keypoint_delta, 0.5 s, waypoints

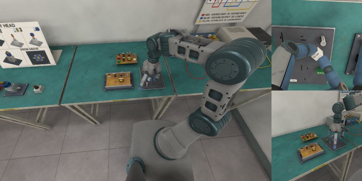R 92 556 421, 0 100 -1, -79 0 61, 11, tips 0 -14 157, 107 0 151, 0 16 158, -113 0 147. Camera 643, 0 86 51, 100 0 0

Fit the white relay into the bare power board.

R454500504495500516505500480t500504498i500500500m500493497r499500500
